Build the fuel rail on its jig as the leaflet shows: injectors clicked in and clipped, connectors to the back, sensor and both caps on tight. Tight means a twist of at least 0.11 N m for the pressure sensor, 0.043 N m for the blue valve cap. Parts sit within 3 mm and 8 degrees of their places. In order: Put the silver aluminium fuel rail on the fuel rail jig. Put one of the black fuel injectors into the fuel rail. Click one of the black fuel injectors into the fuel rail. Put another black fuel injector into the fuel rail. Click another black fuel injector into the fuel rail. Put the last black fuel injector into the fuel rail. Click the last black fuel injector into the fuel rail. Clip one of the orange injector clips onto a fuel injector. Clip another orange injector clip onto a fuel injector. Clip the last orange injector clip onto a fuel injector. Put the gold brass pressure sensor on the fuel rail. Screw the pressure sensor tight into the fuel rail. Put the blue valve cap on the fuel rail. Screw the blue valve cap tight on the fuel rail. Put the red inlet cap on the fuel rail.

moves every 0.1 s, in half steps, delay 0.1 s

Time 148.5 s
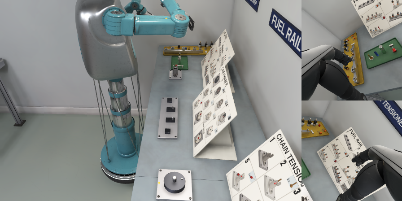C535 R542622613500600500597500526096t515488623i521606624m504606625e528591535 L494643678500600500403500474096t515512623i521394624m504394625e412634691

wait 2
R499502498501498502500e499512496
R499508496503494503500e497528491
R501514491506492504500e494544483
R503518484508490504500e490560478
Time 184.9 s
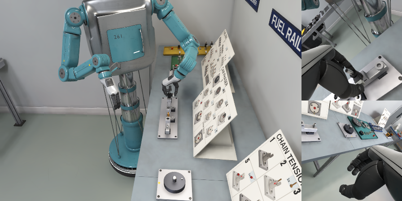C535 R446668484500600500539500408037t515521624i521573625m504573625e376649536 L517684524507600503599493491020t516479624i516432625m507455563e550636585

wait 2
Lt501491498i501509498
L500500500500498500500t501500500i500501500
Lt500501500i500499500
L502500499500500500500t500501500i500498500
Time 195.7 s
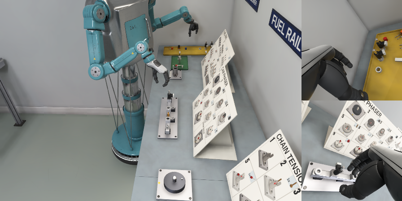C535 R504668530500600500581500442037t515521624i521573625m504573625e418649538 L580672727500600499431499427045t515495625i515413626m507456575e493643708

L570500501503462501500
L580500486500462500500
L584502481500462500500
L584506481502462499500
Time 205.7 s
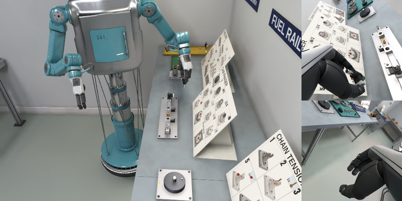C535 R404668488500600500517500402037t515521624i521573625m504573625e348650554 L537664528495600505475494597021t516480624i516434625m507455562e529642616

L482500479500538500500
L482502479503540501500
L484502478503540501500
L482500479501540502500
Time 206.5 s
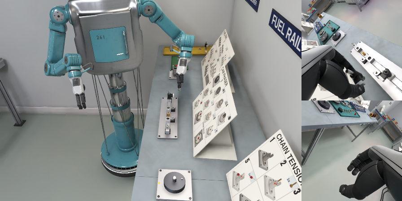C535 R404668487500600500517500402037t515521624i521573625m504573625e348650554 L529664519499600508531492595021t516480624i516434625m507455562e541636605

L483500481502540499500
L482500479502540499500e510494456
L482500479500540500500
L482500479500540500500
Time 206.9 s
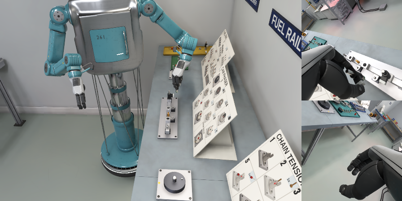C535 R404668487500600500517500402037t515521624i521573625m504573625e348649554 L525664515502600509557491582021t516480624i516434625m507455562e543634597

L482500479502540499500
L483502481502540499500
L483504481500540500500
L483508481500538500500
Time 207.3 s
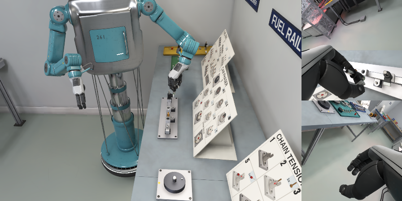C535 R404668487500600500517500402037t515521624i521573625m504573625e348649554 L522665511505599509578490561021t516480624i516434625m507455562e544632587

L483510483502538499500
L485512482502540499500
L485514482500540500500
L483514483500538500500
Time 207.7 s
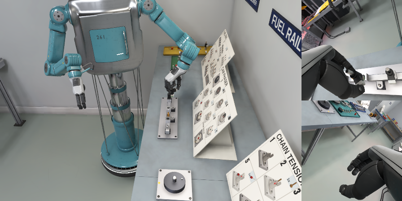C535 R404668487500600500517500402037t515521624i521573625m504573625e348649554 L519667507508599508593490537021t516480624i516434625m507455562e543631578

L484514485501538497500
L486512484501540497500
L486514484499540498500
L486518484499538498500
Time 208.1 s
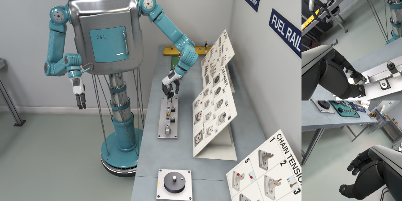C535 R404668487500600500517500402037t515521624i521573625m504573625e348649554 L516670503511599506599489509021t516480624i516434625m507455562e540630568

L490526489499532498500
L493532492500526500500
L496532495500516500500
L497526499500508500500
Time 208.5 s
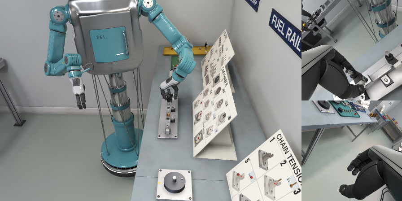C535 R404668487500600500517500402037t515521624i521573625m504573625e348649554 L514676501512599503599488490021t516480624i516434625m507455562e536630563

L498516501
hold
hold
hold
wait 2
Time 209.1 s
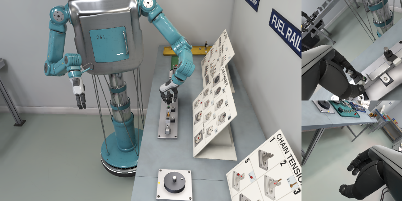C535 R404668487501600500517500402037t515521624i521573625m504573625e348649554 L514679501512599503599488489021t516480624i516434625m507455562e536631563

L503498501
hold
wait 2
L500504500500498500500
L498508501498496501500
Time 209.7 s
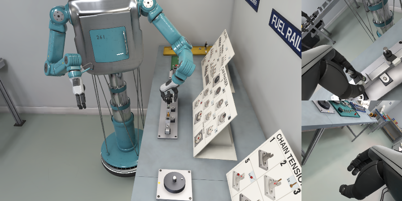C535 R404668487501600500517500402037t515521624i521573625m504573625e348649554 L514679502512599503599488489021t516480624i516434625m507455562e536631563

L498510501
L499512498498498501500
L499512498498498501500
L500512500
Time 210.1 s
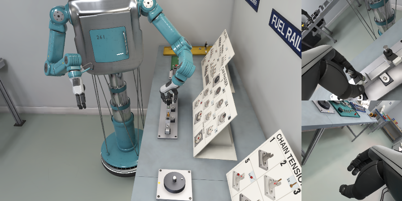C535 R404668487501600500517500402037t515521624i521573625m504573625e348649554 L514681501512599502599489491021t516480624i516434625m507455562e536632564

L500508500
hold
L500500500
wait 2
L500510500
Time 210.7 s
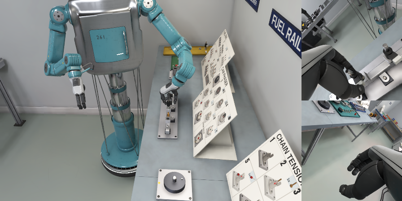C535 R404668487501600500517500402037t515521624i521573625m504573625e348649554 L514682501512599502599489492021t516480624i516434625m507455562e536632564

L500518500
L500518500
L500510500
hold
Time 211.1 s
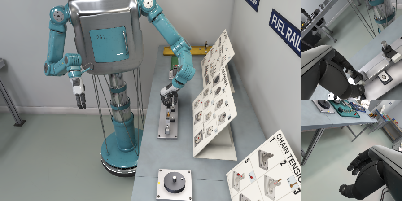C535 R404668487500600500517500402037t515521624i521573625m504573625e348649554 L514685501512599502599489492021t516480624i516434625m507455562e535633564

hold
Lt501485498i502515496
Lt500495499i500505499
Lt500501500i500499500
Lt500501500i500499500
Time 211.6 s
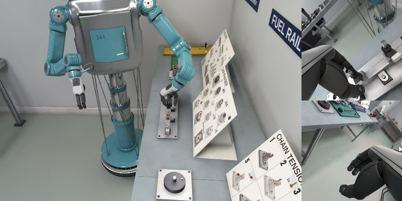C535 R404668487501600500517500402037t515521624i521573625m504573625e348649554 L514685501512599502599489492022t516481624i515433626m507455562e535633564

Lt500501500i500498500
Lt500502500i500498500
Lt500505500i500493500m500500502
Lt500506500i500490500m500501506
Lt500503500i500492500m500502507
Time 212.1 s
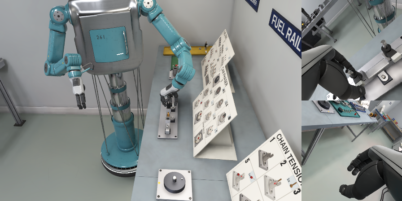C535 R404668487500600500517500402037t515521624i521573625m504573625e348649554 L514685501512599502599489492027t516484624i515430626m507455563e535633564

Lt500499500m500501507
L500488500t500497500m499500506
L500464500
L498446501501500502500m500500503
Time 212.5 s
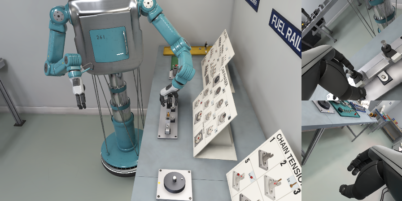C535 R404668487501600500517500402037t515521624i521573625m504573625e348649554 L514684502512599502599489492032t516486624i515422626m507457571e535633565

L492442503
L476454504499500509500m500500501
L452476509496500518500
L450498509496500518500
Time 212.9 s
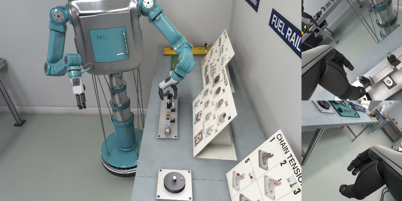C535 R404668487501600500517500402037t515521624i521573625m504573625e348649554 L512674502509600501599491492031t516485624i515422626m506457574e537631565

L472512506500500511500
L492518501
L500520500
L502520499
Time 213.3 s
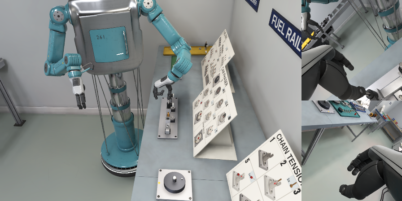C535 R404668488501600500517500402037t515521624i521573625m504573625e348649554 L505675503500600500600500492031t516485624i515422626m506457574e535633566

L501524502500500500500
L501526502t499499500
hold
hold
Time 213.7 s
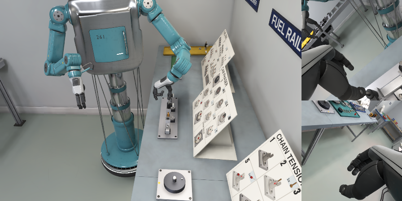C535 R404667488501600500517500402037t515521624i521573625m504573625e348649554 L505675503502600499600498492032t516486624i515422626m506457574e535634566

Lt499498501
hold
L501520502t499501501i500497500
L499504503502496506500t499508501i500491500
L497486503502490506500t499510501
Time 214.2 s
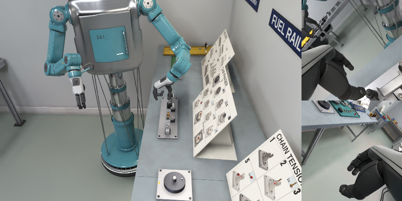C535 R404668488501600500517500402037t515521624i521573625m504573625e348649554 L505675503503600499600497492032t515486624i515421626m506457574e535634566

L494480506502480506500t499511500
L488482508499472504500t500504499e499514528
L484492510501466502500t501500499
L484498508500462500500
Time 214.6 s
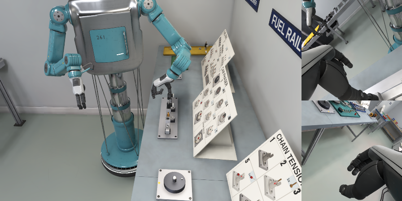C535 R404668487500600500517500402037t515521624i521573625m504573625e348650554 L503672504501600500600499505046t514496625i515413626m506457574e536635570

L484500510500460500500
L482500510500460500500
L482498510500460500500
L482498510498460501500
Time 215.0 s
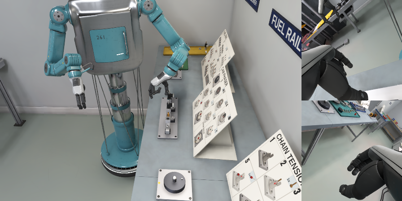C535 R404667488501600500517500402037t515521624i521573625m504573625e348649554 L499672506501600500593499536045t515494624i515413626m506457574e535639580

L482500510498460501500
L482500510500462500500
L482500510500462500500
L482500510500460500500
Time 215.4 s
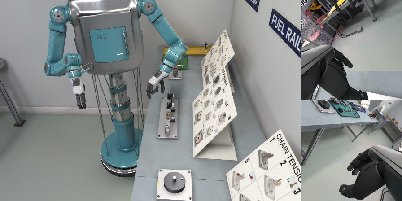C535 R404667488501600500517500402037t515521624i521573625m504573625e348649554 L496672508501600500579499561045t515494624i515413626m506457574e532642588

L482500510500460500500e469522532
L482500510500460500500e464524530
L482502509500460500500
L482502509500460500500
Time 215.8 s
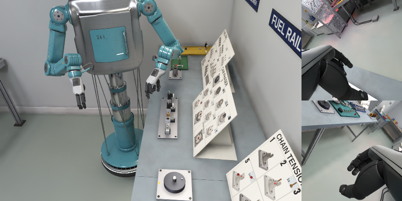C535 R404668488501600500517500402037t515521624i521573625m504573625e348649554 L492672510501600500558499581045t515494624i515413626m506457574e526647594

L482500510498460501500
L482500510500460500500
L482500510500462500500
L482500510500462500500
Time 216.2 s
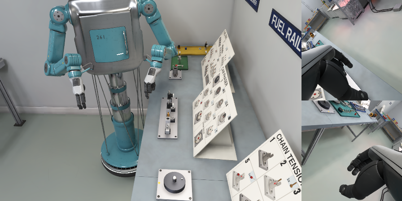C535 R404668488500600500517500402037t515521624i521573625m504573625e348649554 L488672512500600500532500595045t515494624i515413626m506457574e517651598

L482500510500460500500
L482500510499460498500
L482500510499460498500
L482502510500462500500e453510506
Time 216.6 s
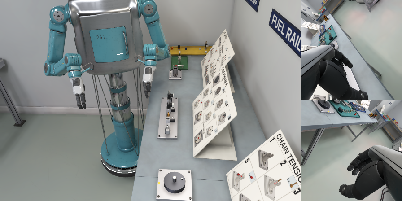C535 R404668487500600500517500402037t515521624i521573625m504573625e348649554 L485672514500600500504500600045t515494624i515413626m506457574e505654601

L482502509500462500500e478504497
L484500508500462500500e496502489
L484498510500460500500e500500483
L482500510500460500500e488502483
